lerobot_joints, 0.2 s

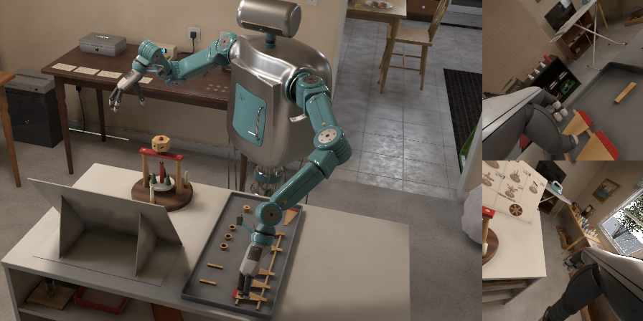R joints 42 44 -16 121 43 -102 33, 484 -295 230, 0 0 -100, 100 0 0, 96, tips 15 -12 123, 21 106 124, 4 106 125. L joints 86 68 -113 69 58 -35 66, 523 590 48, 1 0 -100, -80 -61 -1, 40, tips 15 -19 124, 21 -74 125, 4 -74 125. Torso joints 354. Base. Camera 1205 1465 1157, -50 -69 -53, -83 56 6
{"right_j1.pos": 41.6, "right_j2.pos": 44.0, "right_j3.pos": -16.1, "right_j4.pos": 121.4, "right_j5.pos": 42.7, "right_j6.pos": -101.6, "right_j7.pos": 32.9, "right_grip.pos": 100, "right_thumb_x.pos": 15.0, "right_thumb_y.pos": -11.9, "right_thumb_z.pos": 123.1, "right_index_x.pos": 21.2, "right_index_y.pos": 105.6, "right_index_z.pos": 124.3, "right_middle_x.pos": 4.0, "right_middle_y.pos": 106.2, "right_middle_z.pos": 125.3, "left_j1.pos": 86.2, "left_j2.pos": 67.6, "left_j3.pos": -113.4, "left_j4.pos": 69.3, "left_j5.pos": 58.3, "left_j6.pos": -34.7, "left_j7.pos": 66.1, "left_grip.pos": 42, "left_thumb_x.pos": 15.2, "left_thumb_y.pos": -19.2, "left_thumb_z.pos": 124.3, "left_index_x.pos": 21.3, "left_index_y.pos": -73.6, "left_index_z.pos": 125.2, "left_middle_x.pos": 4.2, "left_middle_y.pos": -74.5, "left_middle_z.pos": 125.4, "t1.pos": 354.4, "forward.pos": 0.0, "left.pos": 0.0, "turn_left.pos": 0.0}

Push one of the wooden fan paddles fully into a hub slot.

{"right_j1.pos": 41.6, "right_j2.pos": 44.0, "right_j3.pos": -16.1, "right_j4.pos": 121.3, "right_j5.pos": 42.7, "right_j6.pos": -101.6, "right_j7.pos": 32.8, "right_grip.pos": 100, "right_thumb_x.pos": 15.0, "right_thumb_y.pos": -11.9, "right_thumb_z.pos": 123.1, "right_index_x.pos": 21.2, "right_index_y.pos": 105.6, "right_index_z.pos": 124.3, "right_middle_x.pos": 4.0, "right_middle_y.pos": 106.1, "right_middle_z.pos": 125.3, "left_j1.pos": 83.6, "left_j2.pos": 66.0, "left_j3.pos": -113.3, "left_j4.pos": 67.0, "left_j5.pos": 57.7, "left_j6.pos": -32.6, "left_j7.pos": 67.6, "left_grip.pos": 41, "left_thumb_x.pos": 15.1, "left_thumb_y.pos": -18.7, "left_thumb_z.pos": 124.6, "left_index_x.pos": 21.3, "left_index_y.pos": -73.3, "left_index_z.pos": 125.2, "left_middle_x.pos": 4.3, "left_middle_y.pos": -74.6, "left_middle_z.pos": 125.4, "t1.pos": 354.4, "forward.pos": 0.1, "left.pos": 0.0, "turn_left.pos": 0.0}
